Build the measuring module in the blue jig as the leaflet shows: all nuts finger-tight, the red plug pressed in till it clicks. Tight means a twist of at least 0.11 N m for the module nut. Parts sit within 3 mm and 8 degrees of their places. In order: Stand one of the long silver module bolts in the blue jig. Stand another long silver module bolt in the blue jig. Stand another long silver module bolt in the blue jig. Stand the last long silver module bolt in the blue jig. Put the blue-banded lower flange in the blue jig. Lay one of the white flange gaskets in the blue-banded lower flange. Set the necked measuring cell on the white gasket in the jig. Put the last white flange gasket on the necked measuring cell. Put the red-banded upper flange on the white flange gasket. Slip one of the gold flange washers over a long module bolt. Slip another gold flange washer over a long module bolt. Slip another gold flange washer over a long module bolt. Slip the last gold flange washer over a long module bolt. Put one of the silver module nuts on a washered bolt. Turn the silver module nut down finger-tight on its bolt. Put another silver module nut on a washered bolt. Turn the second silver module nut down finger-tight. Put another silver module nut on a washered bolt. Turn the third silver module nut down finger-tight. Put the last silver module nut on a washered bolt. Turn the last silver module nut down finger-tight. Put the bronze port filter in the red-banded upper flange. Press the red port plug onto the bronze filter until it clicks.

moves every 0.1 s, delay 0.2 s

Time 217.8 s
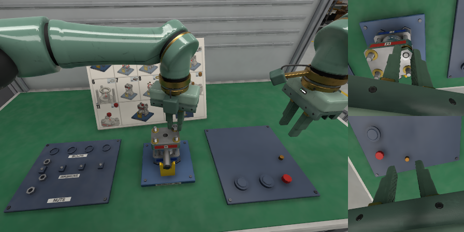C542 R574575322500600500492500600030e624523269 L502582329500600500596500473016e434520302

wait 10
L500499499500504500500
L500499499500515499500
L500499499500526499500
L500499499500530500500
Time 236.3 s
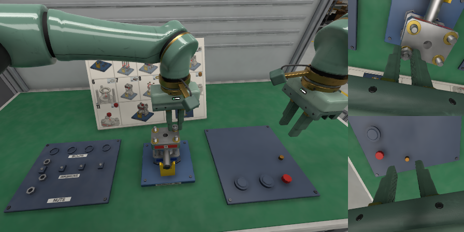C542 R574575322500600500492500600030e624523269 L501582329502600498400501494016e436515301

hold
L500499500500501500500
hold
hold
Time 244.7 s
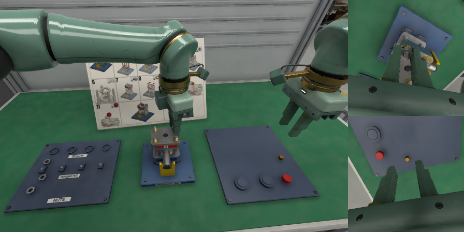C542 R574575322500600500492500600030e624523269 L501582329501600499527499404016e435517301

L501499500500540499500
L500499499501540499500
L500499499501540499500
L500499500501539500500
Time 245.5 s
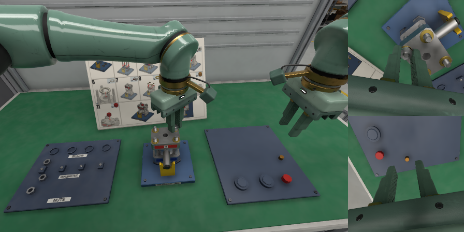C542 R574575322500600500492500600030e624523269 L501582329502600499420501439016e435515301

L500499499501540499500
L500500500501540499500
L500500500500535500500
L500499499500520500500
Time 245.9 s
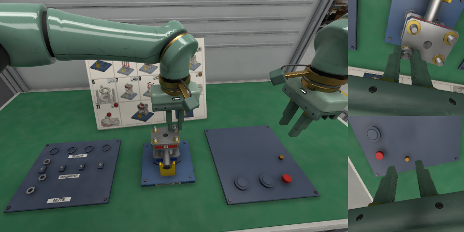C542 R574575322500600500492500600030e624523269 L501582329502600498400502495016e435514300

hold
hold
L500499499500500500515
L500499499500500500510
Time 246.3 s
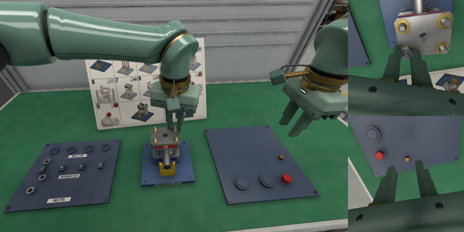C542 R574575322500600500492500600030e624523269 L501582329501600498404502527016e436514300

hold
hold
hold
hold
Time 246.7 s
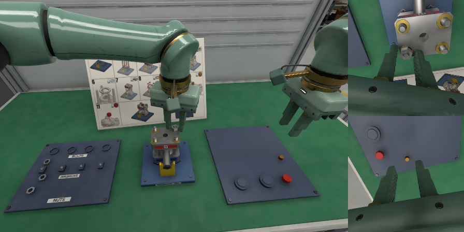C542 R574575322500600500492500600030e624523269 L501582329501600498404502527026e436514300

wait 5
L500500500500496500500
L500500500500485500500
L500500499500474500500
L499499499500469500500
L499499499500469500500
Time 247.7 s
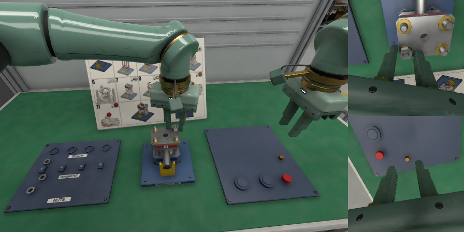C542 R574575322500600500492500600030e624523269 L501582329501600498402502518026e436514301

L500499499499469501500
L500499500499469501500
L500500500500469500500
L500500500500469500500
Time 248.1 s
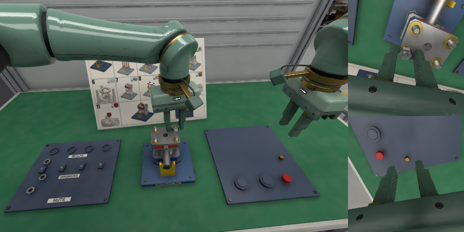C542 R574575322500600500492500600030e624523269 L501582329502600498404501472026e436515301

L500499499500469500500
L501499499500470500500
L500500499500470500500
L500500499499469500500
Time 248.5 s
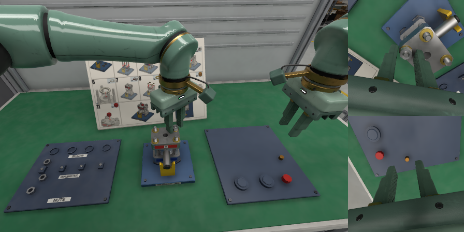C542 R574575322500600500492500600030e624523269 L501582329502600499427500432026e435515301

L500499499499469500500
L500499500500469501500
L500500500500469501500
L500500499500469500500
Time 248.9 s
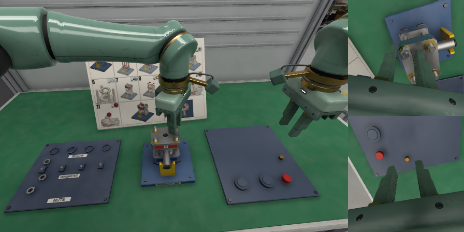C542 R574575322500600500492500600030e624523269 L501582329502600498465499406026e435516301

L500499499500469500500
L500499499500469500500
L500499499500469500500
L499500499500469500500
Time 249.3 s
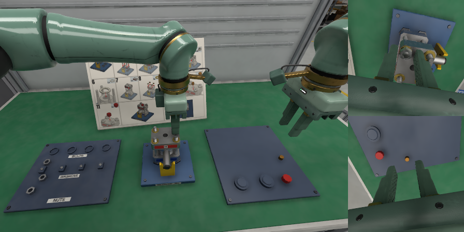C542 R574575322500600500492500600030e624523269 L501582329502600499511499401026e435516301

L499500500499469501500
L500500500499469501500
L501499500500470500500
L500499499500470500500
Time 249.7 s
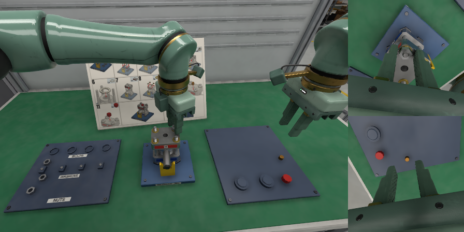C542 R574575322500600500492500600030e624523269 L501582328502600500555499416026e434517301

L499499499500469500500
L500500500500469500500
L500500500500473500500
L500500499500484500500
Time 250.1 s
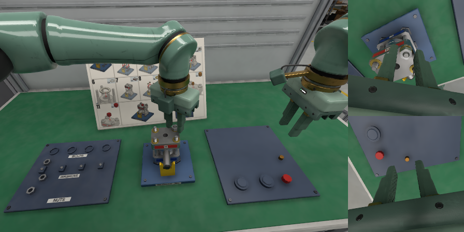C542 R574575322500600500492500600030e624523269 L502582329501600500586499449026e434518301

L500499499
hold
hold
hold
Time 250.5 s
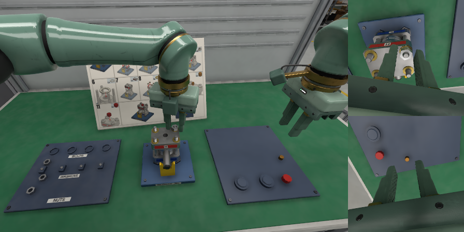C542 R574575322500600500492500600030e624523269 L502582329502600500596499473026e434518302

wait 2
L500500499500500500495
hold
L499499500500500500495
L499499500
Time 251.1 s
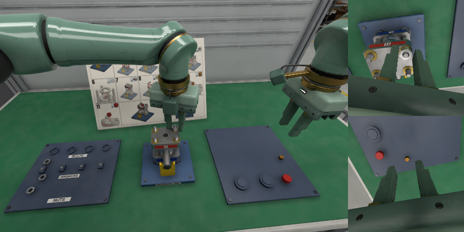C542 R574575322500600500492500600030e624523269 L502582329501600500596499473021e434518302

L500499499500500500495
L500500499
hold
hold
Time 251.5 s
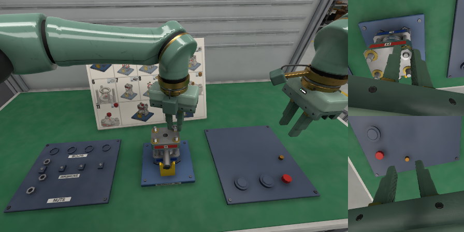C542 R574575322500600500492500600030e624523269 L502582329501600500596499473016e434518302

L500500499500500500495
hold
L500500499500500500504
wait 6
L500500500
hold
hold
hold
hold
hold
L500499499500505500500
L500500499500520500500
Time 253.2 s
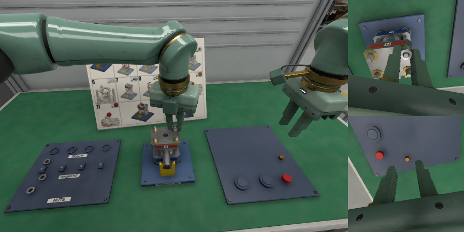C542 R574575322500600500492500600030e624523269 L502582329501600500596499473016e434518302

L500500499500534500500
L500500499500539500500
L500499500500540499500
L500499500500540499500
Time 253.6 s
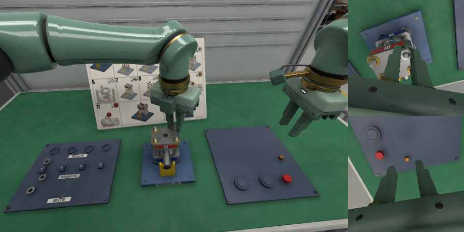C542 R574575322500600500492500600030e624523269 L502582329501600500585499448016e434518301

L500499499501540499500
L500499499501540499500
L500499499501540499500
L500499500500540499500
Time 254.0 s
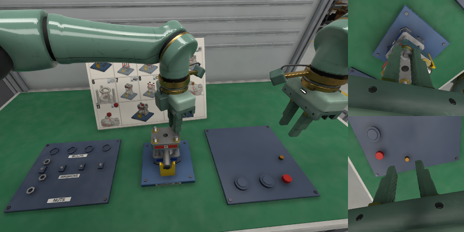C542 R574575322500600500492500600030e624523269 L501582328502600499541499409016e435517301

L500499500500540499500
L500499499501540499500
L500499499501540499500
L500499500501540500500
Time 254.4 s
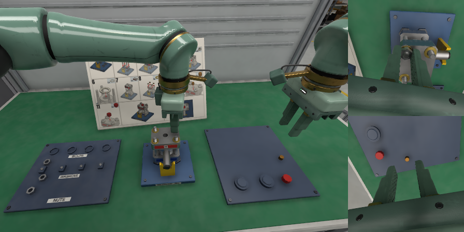C542 R574575322500600500492500600030e624523269 L501582329502600499483499402016e435516301

L500499500501540500500
L500499500501539499500
L500499500500539499500
L500499499500540499500
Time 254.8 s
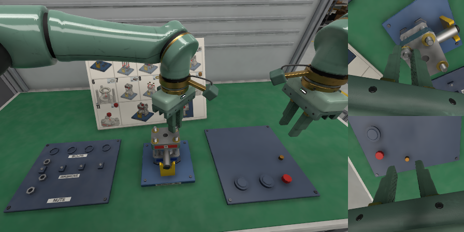C542 R574575322500600500492500600030e624523269 L501582329502600499430500429016e436515301

L500499499501540499500
L500499500501540499500
L500500500501540500500
L500500500501535500500
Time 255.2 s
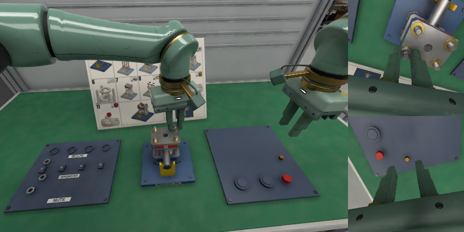C542 R574575322500600500492500600030e624523269 L501582329502600498402501480016e436514300

L500499500500520500500
hold
hold
L500499499500500500515
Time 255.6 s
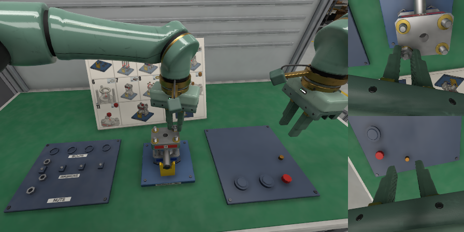C542 R574575322500600500492500600030e624523269 L501582329501600498404502527016e436514300

L500499499500500500510
hold
hold
hold
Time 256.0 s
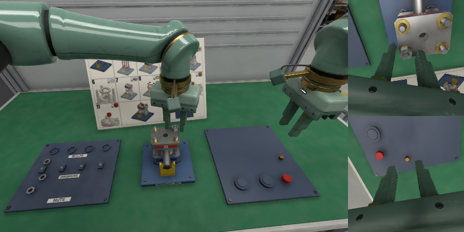C542 R574575322500600500492500600030e624523269 L501582329501600497404502527026e436514300

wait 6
L500500500500496500500
L500500500500485500500
L500500499500474500500
L499499499500469500500
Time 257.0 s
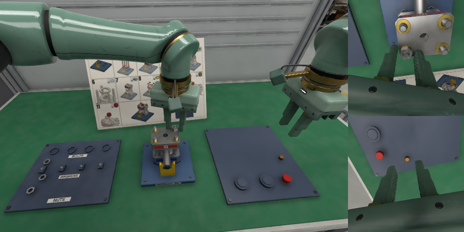C542 R574575322500600500492500600030e624523269 L501582329501600497403501522026e436514300

L499499499500469500500
L500499500499469500500
L500500500499469500500
L500500499500469501500
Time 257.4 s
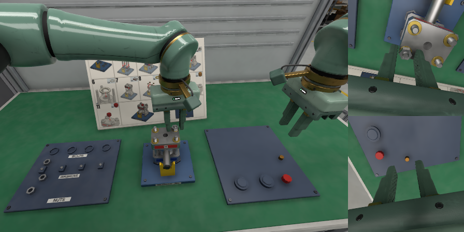C542 R574575322500600500492500600030e624523269 L501582329502600498403501478026e436514301

L500499499500469501500
L500499499500469500500
L500499499500470500500
L500500499499470500500
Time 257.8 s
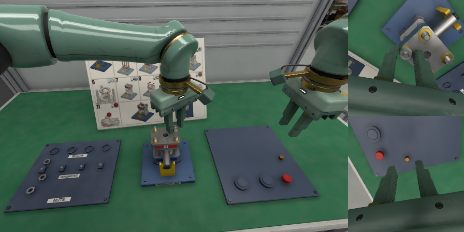C542 R574575322500600500492500600030e624523269 L501582329502600498423500436026e436515301

L500500499499469500500
L500500500500469500500
L500499500500469500500
L500499499500469500500
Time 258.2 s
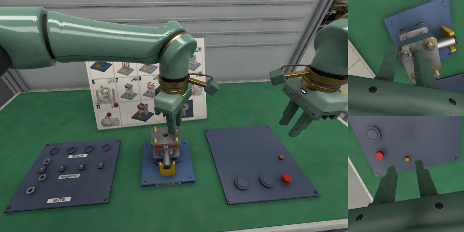C542 R574575322500600500492500600030e624523269 L501582329503600498460499408026e435516301

L500500499500469501500
L500500499500469501500
L500499500500469500500
L500499500500469500500
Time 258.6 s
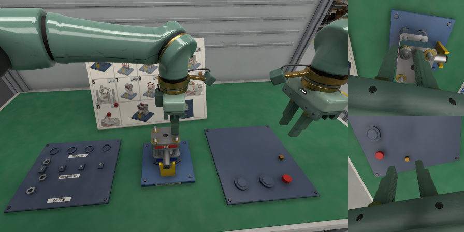C542 R574575322500600500492500600030e624523269 L501583328502600499505499400026e434516301

L500499500499469500500
L500499500499469500500
L500500500500470500500
L500500499500470501500
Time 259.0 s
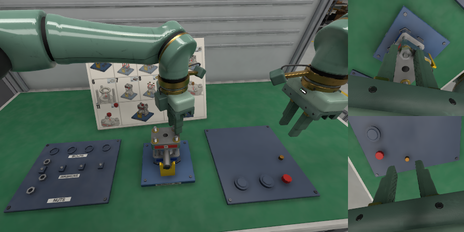C542 R574575322500600500492500600030e624523269 L502582329503600499550498413026e434517301

L499499499500469501500
L499499499500469500500
L500500499500469500500
L500500500499473500500
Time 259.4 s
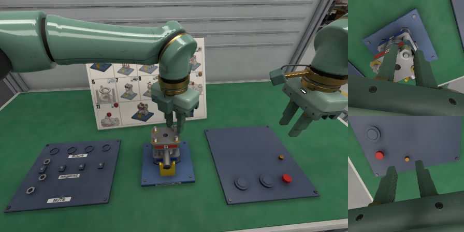C542 R574575322500600500492500600030e624523269 L502582329502600500583499444026e434517301

L500500500499484500500
L500499500500495500500
hold
L500499499
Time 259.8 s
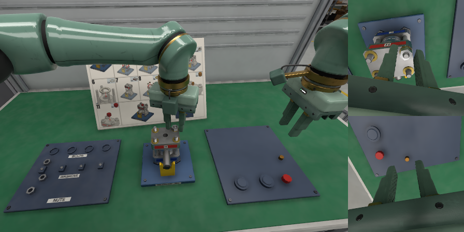C542 R574575322500600500492500600030e624523269 L502583329502600500596498473026e434518302

hold
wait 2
L499500499500500500495
hold
L500499500500500500495
